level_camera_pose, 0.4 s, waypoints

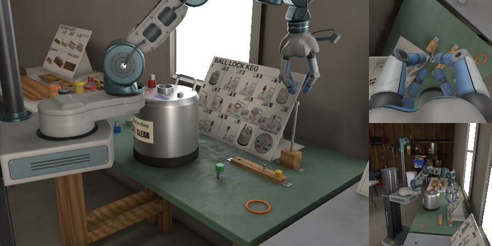R 337 295 1139, 12 99 2, -86 11 -50, 30, tips 0 -25 158, 25 0 157, 0 25 158, -25 0 157. Base. Camera 554, 0 34 94, 100 -1 0
R584574535512599502414511450030t500500500i500500500m500500500r500500500 B500500500

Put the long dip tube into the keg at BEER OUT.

R583582534512599502414511450018t500505500i495500500m500494500r505500500
